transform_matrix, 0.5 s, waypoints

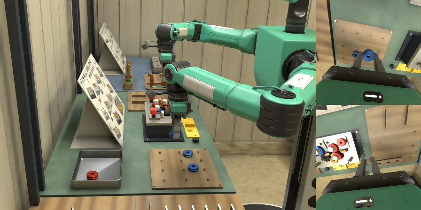R 539 -181 162, 0 0 -100, 5 -100 0, 19. L 518 288 114, 0 0 -100, 5 -100 0, 34. Base. Camera 613 1374 633, -3 -93 -36, -100 2 3
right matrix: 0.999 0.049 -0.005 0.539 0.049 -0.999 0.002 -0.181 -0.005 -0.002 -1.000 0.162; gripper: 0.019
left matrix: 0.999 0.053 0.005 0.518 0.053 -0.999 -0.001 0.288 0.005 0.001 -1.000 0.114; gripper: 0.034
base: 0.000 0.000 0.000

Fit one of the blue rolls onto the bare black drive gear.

right matrix: 0.999 0.048 -0.004 0.539 0.048 -0.999 0.003 -0.181 -0.004 -0.003 -1.000 0.162; gripper: 0.000
left matrix: 0.999 0.053 0.003 0.524 0.053 -0.999 -0.002 0.174 0.003 0.002 -1.000 0.146; gripper: 0.000
base: 0.000 0.000 0.001
